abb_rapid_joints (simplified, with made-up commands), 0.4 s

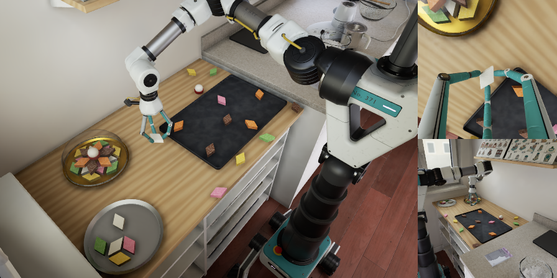R joints 52 106 -80 96 -82 61 -21, 287 -611 64, 1 0 -100, -98 -18 -1, 36, tips 0 -25 199, 20 11 200, -21 13 199. Torso joints 442. Base. Camera 699 82 915, -48 -47 -74, -70 71 0
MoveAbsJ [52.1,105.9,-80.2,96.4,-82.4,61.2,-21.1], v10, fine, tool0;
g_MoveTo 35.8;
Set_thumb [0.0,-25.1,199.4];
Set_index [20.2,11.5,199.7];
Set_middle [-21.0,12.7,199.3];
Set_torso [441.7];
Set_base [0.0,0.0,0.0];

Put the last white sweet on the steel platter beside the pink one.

MoveAbsJ [53.6,97.3,-72.1,98.9,-86.4,67.1,-19.7], v300, fine, tool0;
g_MoveTo 20.4;
Set_thumb [0.0,-18.1,198.0];
Set_index [13.2,5.5,196.7];
Set_middle [-15.0,6.7,197.3];
Set_base [0.1,0.2,0.0];
